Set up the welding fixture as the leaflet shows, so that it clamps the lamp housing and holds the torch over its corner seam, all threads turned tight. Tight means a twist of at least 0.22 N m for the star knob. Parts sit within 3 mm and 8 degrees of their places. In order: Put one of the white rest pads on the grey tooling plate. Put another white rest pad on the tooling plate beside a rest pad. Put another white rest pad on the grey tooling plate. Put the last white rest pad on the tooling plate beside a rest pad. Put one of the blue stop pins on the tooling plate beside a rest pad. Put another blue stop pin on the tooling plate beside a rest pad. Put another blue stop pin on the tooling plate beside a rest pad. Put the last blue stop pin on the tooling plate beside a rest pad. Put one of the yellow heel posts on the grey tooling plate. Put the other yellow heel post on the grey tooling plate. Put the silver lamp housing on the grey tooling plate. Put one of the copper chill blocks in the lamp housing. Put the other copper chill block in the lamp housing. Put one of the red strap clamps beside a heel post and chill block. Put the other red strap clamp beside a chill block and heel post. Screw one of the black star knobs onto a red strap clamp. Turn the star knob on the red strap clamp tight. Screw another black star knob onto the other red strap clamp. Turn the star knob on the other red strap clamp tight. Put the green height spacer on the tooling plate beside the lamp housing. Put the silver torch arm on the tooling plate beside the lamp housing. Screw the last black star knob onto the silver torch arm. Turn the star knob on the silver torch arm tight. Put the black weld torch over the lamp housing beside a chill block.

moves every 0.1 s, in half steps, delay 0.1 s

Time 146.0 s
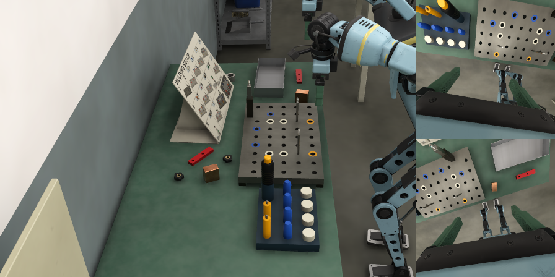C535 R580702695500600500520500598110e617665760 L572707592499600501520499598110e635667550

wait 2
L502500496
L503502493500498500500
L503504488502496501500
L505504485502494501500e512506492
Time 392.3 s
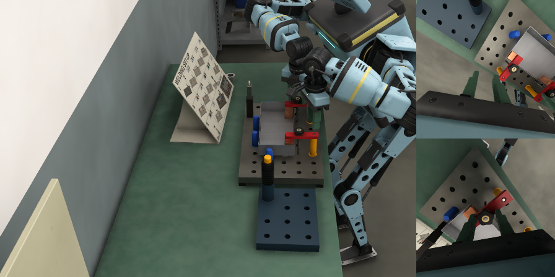C535 R567754660500600499592500461042e536692730 L567730588499600498478502598032e634705559

R500500500500394500500
R500500500498396499500
R502502501500396500500
R502500501500396500500
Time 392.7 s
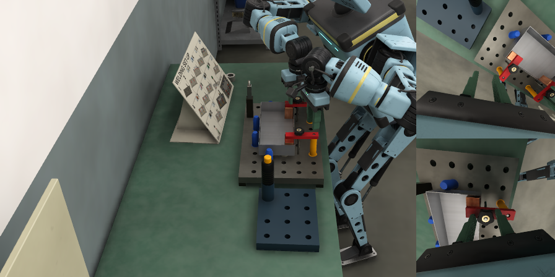C535 R567754660500600499592500539042e535697730 L567730588499600498478502598032e634705559

R500500500500396500500
R500500500500396500500
R500500500500396500500e499510497
R500502500500396500500
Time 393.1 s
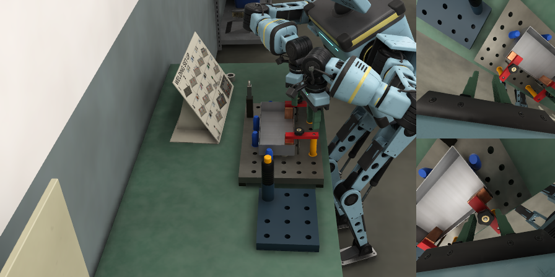C535 R567754660500600500536500593042e534700730 L567730588499600498478502598032e634705559

R500500500500396500500
R500498500500396500500
R500500500500402500500e501506498
R500502500500440500500
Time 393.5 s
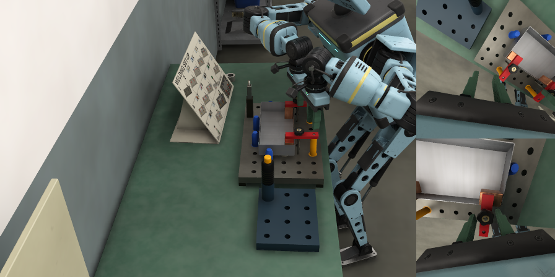C535 R567754660500600500460500592042e534702730 L567730588499600498478502598032e634705559

R500502500500480500500
hold
R500498500500500500478
hold
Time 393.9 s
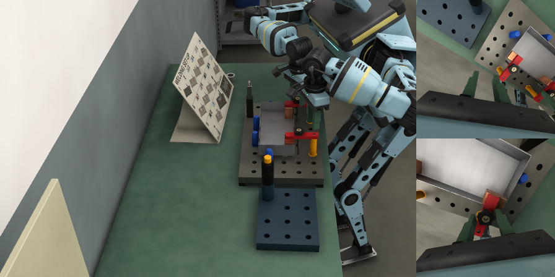C535 R567754660500600500452500588041e534703730 L567730588499600498478502598032e634704559

hold
hold
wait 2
R501500498500544500500
R501500498500590500500
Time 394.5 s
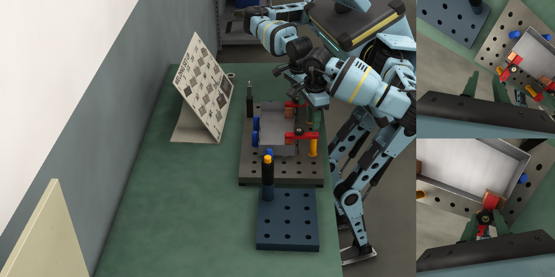C535 R567754660500600500456500590033e534702730 L567730588499600498478502598032e634704559

R500500500500606500500
R500500500500604500500
R500500500500604500500
R500500500500604500500e504478502
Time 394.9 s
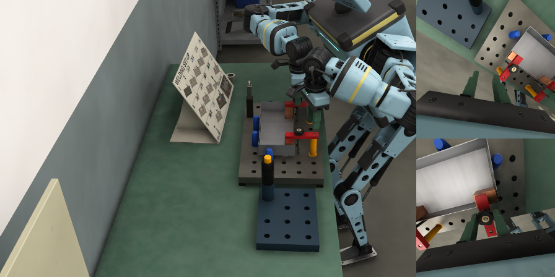C535 R567754660500600500533500594033e534700730 L567730588499600498478502598032e634704559

R500500500500604500500 Le500502500
R500500500500604500500
R500500500500604500500
R500500500500606500500e504478500
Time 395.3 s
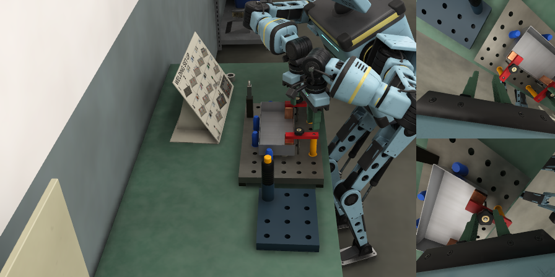C535 R567755660500600499590500543033e535697730 L567730588499600498478502598032e634704559

R500500500500606500500
R500500500500602500500
R500500500500464500500 L500500500
hold
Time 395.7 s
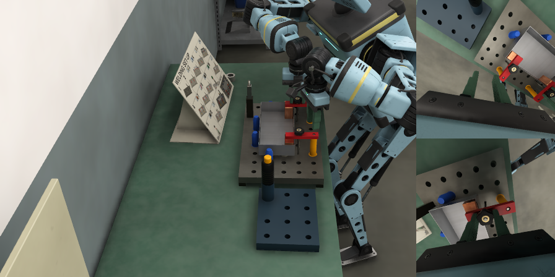C535 R567755660500600499598500478032e535694731 L567730588499600498478502598032e634704559

hold
hold
R500500500500498500500
R500500500500504500500
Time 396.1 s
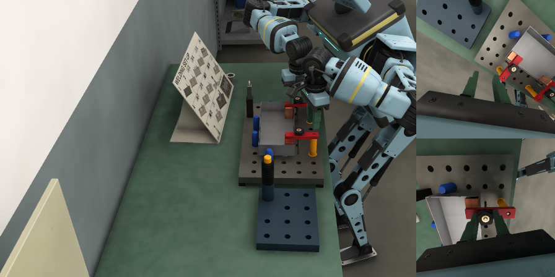C535 R567755660500600499599500510032e535696731 L567730588499600498478502598032e634704559

R500500500500518500500
R500500500500532500500
R500500500500536500500
R500500500500530500500
